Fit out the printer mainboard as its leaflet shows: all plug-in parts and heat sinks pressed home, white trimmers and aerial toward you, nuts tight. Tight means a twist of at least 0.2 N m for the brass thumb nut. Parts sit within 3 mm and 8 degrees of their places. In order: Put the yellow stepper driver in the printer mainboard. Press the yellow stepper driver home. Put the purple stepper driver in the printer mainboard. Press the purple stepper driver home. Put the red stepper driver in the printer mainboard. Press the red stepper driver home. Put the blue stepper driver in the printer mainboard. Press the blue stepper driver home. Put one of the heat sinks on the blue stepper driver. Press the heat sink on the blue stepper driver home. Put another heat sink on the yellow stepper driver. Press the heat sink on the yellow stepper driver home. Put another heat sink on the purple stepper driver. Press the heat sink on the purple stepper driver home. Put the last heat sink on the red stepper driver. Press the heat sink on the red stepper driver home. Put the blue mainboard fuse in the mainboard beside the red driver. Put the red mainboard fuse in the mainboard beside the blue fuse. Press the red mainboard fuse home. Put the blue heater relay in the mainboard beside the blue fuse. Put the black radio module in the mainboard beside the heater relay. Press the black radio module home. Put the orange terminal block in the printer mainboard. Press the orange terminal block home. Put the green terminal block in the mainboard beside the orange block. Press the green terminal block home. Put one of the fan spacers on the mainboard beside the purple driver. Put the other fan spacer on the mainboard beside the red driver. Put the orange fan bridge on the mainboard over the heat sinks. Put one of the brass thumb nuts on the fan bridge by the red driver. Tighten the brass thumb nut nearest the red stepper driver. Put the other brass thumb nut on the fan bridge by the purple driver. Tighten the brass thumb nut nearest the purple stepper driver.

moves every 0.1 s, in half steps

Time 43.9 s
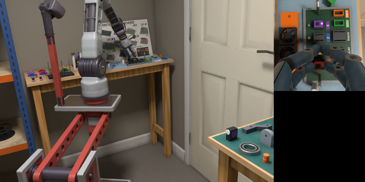C519 R487595732535592517542500409000t518495646i518508646m482516646r482483646e441482648

R499504498
R499510498497500499500
R500510500
R500508500
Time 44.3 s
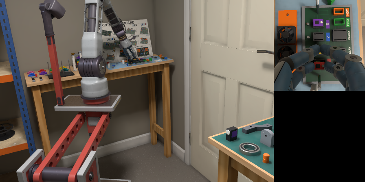C519 R487596732536592515542499409000t518495646i518508646m482516646r482483646e442483649

R500506500
R500506500
R500504500
R500504500
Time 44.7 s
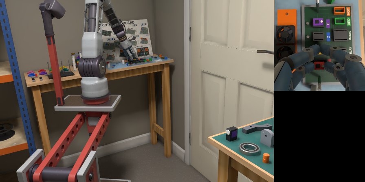C519 R487597732536592515542499409000t518495646i518508646m482516646r482483646e442483650

hold
hold
Rt500502499
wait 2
Rt500498500i500501499m500498499r500503499
Rt500489500i500509500m500502500r500499500
